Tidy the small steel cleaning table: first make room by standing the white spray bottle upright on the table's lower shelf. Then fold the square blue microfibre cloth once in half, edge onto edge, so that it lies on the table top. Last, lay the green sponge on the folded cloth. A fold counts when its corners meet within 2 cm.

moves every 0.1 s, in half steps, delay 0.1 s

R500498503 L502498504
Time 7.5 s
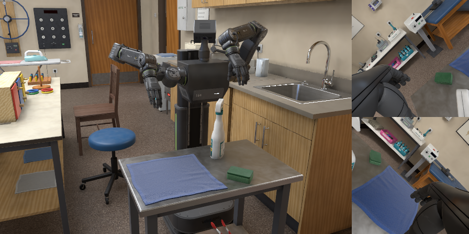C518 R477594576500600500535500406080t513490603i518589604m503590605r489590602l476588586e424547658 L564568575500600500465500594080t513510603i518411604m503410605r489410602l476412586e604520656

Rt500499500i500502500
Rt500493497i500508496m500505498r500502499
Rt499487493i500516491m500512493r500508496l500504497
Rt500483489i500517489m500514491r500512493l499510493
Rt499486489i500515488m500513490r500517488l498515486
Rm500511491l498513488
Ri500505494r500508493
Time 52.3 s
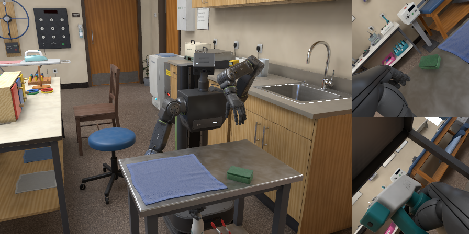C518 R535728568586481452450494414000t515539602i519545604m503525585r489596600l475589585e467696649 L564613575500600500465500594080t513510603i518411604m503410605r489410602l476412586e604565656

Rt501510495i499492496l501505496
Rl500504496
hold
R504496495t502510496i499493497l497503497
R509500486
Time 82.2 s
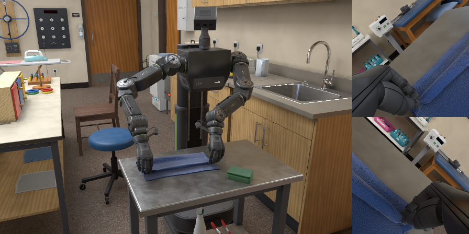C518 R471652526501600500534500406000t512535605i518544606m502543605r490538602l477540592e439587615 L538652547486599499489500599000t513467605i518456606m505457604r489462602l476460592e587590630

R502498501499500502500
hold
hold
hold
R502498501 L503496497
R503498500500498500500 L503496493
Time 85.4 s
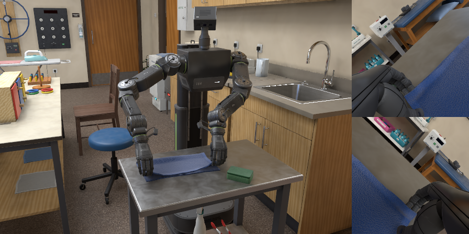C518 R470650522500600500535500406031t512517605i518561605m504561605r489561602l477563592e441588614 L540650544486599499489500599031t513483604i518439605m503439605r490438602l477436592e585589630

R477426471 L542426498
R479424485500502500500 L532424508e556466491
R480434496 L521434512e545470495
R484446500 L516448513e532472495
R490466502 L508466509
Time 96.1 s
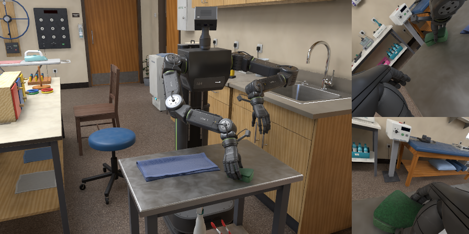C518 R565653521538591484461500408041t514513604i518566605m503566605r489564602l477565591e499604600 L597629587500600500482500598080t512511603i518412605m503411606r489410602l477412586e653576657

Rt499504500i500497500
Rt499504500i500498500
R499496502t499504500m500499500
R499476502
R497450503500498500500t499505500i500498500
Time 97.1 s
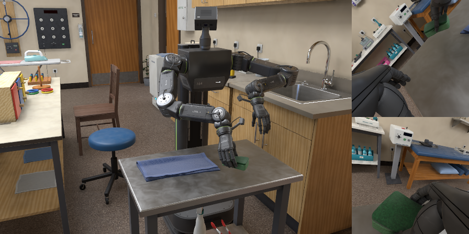C518 R557640524539591486468499405046t513508605i518568606m503566605r489563602l477563592e489602598 L597629587500600500482500598080t512511603i518412605m503411606r489410602l477412586e653576657

R367488547500472500500t500513498i500494499m500497499e346480535
R366494548500472500500t499508499i500496499
R367496549500472500500t499506500i500497500r500497500l500498500
R366496551500472500500t499505500i500498500m500499500
R364496550500470500500t499505500
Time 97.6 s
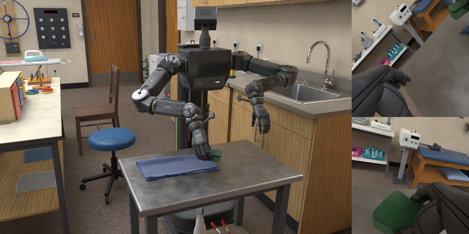C518 R531638534541591494486499401043t514510605i518566605m503564605r489562603l477563592e459598606 L597629587500600500482500598080t512511603i518412605m503411606r489410602l477412586e653576657

R366502548502470501500t499505500i500498500
R370510546503472500500
R392532538501478498500t499505500
R422554529500484500500m500499500 L502500501
R455566518
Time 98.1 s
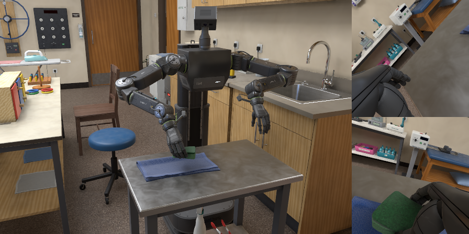C518 R507640543542591502505500400046t513508605i518567605m503565605r489562603l477562592e436587618 L597628587500600500482500598080t512511603i518412605m503411606r489410602l477412586e653576657

R480564509i500498500
R493546505
R499526504
R500508503500500500500
hold
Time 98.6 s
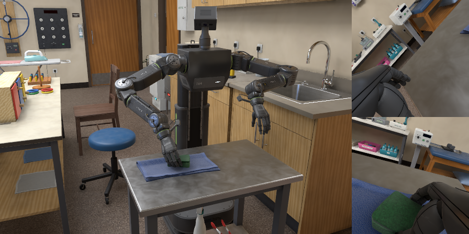C518 R502651544542591503507500400046t513507605i518568606m503565605r489562603l477562592e435588621 L597629587500600500482500598080t512511603i518412605m503411606r489410602l477412586e652576657

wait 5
R503496503
hold
hold
hold
hold
Rt499503500i500501500m500503500r500503500l500503501
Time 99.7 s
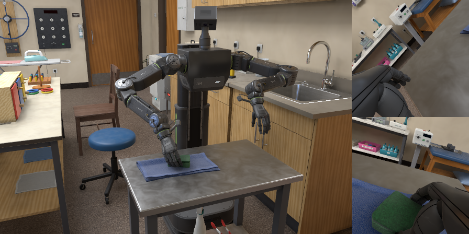C518 R503651544542591503508500400046t513507605i518568606m503565605r489562603l477562592e435588621 L597629587500600500482500598080t512511603i518412605m503411606r489410602l477412586e652576657

Rt499494501i500510501m500512501r500514501l500511500
Rt500487500i500515500m500518500r501519500l500518497
Rt500488499m501516499r501517499l500518495
Ri500509499r501513498
Ri500504499r500506499
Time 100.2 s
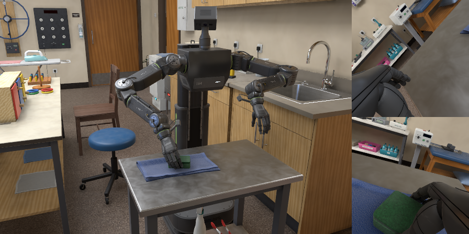C518 R503651544542591503508500400075t513495605i518582606m503582606r490580603l476580589e435588621 L597629587500600500482500598080t512511603i518412605m503411606r489410602l477412586e652576657

Rm500501500
hold
Rt500501500
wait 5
R500478503
R499450502
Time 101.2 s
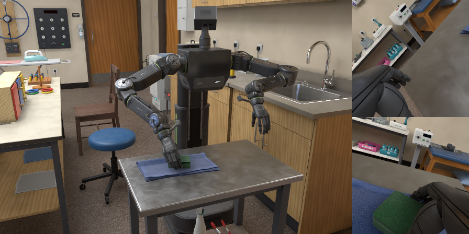C518 R503651544542591503508500400080t513493604i518586605m504586605r490586602l476585587e435588621 L597629587500600500482500598080t512511603i518412605m503411606r489410602l477412586e652576657

R486418504
R470396509
R441394516
R414406520
R399426523
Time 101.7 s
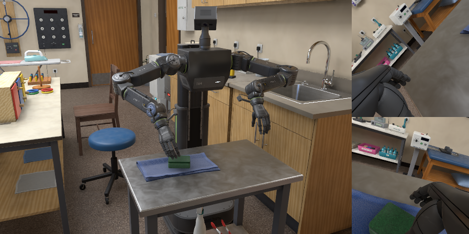C518 R498636545542591503507500400080t513493604i518586605m504586605r490586602l476585587e430579623 L597629587500600500482500598080t512511603i518412605m503411606r489410602l477412586e652576657

R397444525
R411458521
R428468516
R453480511
hold
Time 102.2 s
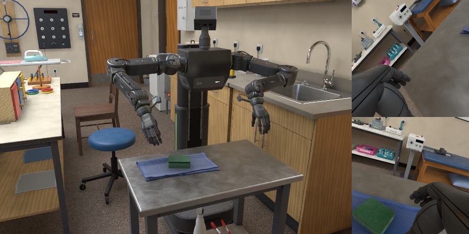C518 R480624549542591503508500400080t513493604i518586605m504586605r490586602l476585587e423563633 L597629587500600500482500598080t512511603i518412605m503411606r489410602l477412586e652576657

hold
hold
R500498503499500502500
hold
hold
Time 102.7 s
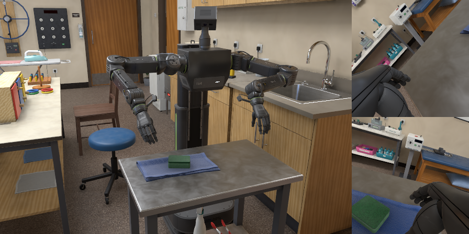C518 R476623550542591503508500400080t513493604i518586605m504586605r490586602l476585587e422561635 L597629587500600500482500598080t512511603i518412605m503411606r489410602l477412586e652576657

hold
hold
hold
hold
hold
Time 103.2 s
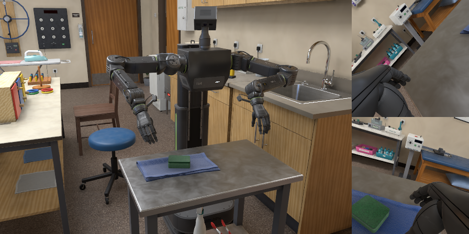C518 R476623550541591503508499400080t513493604i518586605m504586605r490586602l476585587e422560635 L597629587500600500482500598080t512511603i518412605m503411606r489410602l477412586e652576657

hold
hold
hold
hold
hold
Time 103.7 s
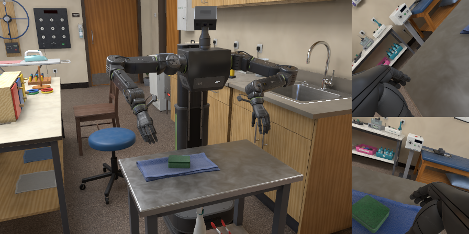C518 R476623550541591503508499400080t513493604i518586605m504586605r490586602l476585587e422560635 L597629587500600500482500598080t512511603i518412605m503411606r489410602l477412586e652576657

done
